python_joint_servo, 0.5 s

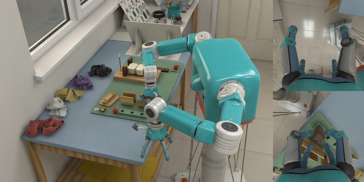R joints 74 32 -66 110 79 -96 112, 373 -63 101, 0 0 -100, 93 -36 0, 45, tips 0 -29 123, 29 0 123, 0 30 123, -30 0 123. L joints 66 92 -53 117 -77 92 -18, 384 397 218, 0 0 -100, 51 -86 0, 126, tips 0 73 123, 73 0 123, 0 -73 123, -73 0 123. Torso joints 405. Base. Camera 460 1419 1224, -1 -82 -57, -100 5 -6
right.servo_j([1.290, 0.555, -1.154, 1.928, 1.377, -1.680, 1.951])
right.gripper.move(0.045)
right.move_thumb(0.000, -0.029, 0.123)
right.move_index(0.029, 0.000, 0.123)
right.move_middle(0.000, 0.030, 0.123)
right.move_ring(-0.030, 0.000, 0.123)
left.servo_j([1.154, 1.609, -0.917, 2.037, -1.347, 1.614, -0.307])
left.gripper.move(0.126)
left.move_thumb(0.000, 0.073, 0.123)
left.move_index(0.073, 0.000, 0.123)
left.move_middle(0.000, -0.073, 0.123)
left.move_ring(-0.073, 0.000, 0.123)
torso.move(0.405)
base.move(0.000, 0.000, 0.000)

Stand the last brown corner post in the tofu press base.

right.servo_j([1.271, 0.551, -1.171, 1.922, 1.351, -1.664, 1.945])
right.move_index(0.029, 0.000, 0.122)
right.move_middle(0.000, 0.030, 0.124)
base.move(0.000, 0.000, -0.001)
